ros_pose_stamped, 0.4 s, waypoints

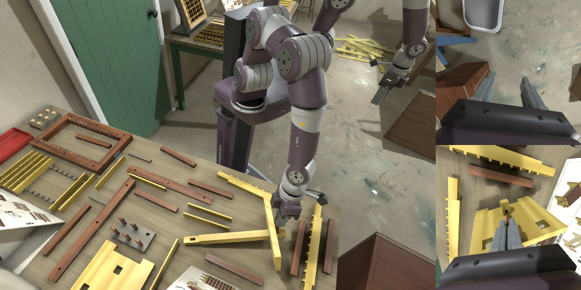R 387 -346 147, 12 -17 -98, 73 -65 21, 7. L 333 332 274, 0 0 -100, 1 100 0, 54. Base. Camera 471 -698 845, -49 44 -75, 65 76 2
right_pose: {position: {x: 0.3866, y: -0.3457, z: 0.1472}, orientation: {x: 0.909, y: 0.403, z: 0.020, w: 0.104}}
right_gripper: {position: 0.0068}
left_pose: {position: {x: 0.3334, y: 0.3319, z: 0.2738}, orientation: {x: 0.003, y: 1.000, z: 0.000, w: 0.001}}
left_gripper: {position: 0.0542}
base: {forward: 0.0000, left: 0.0000, turn_left: 0.000}

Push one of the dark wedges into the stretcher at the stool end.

right_pose: {position: {x: 0.3866, y: -0.3441, z: 0.1411}, orientation: {x: 0.910, y: 0.403, z: 0.021, w: 0.099}}
right_gripper: {position: 0.0003}
left_pose: {position: {x: 0.3333, y: 0.3318, z: 0.2739}, orientation: {x: 0.003, y: 1.000, z: 0.000, w: 0.001}}
base: {forward: 0.0000, left: -0.0001, turn_left: 0.000}
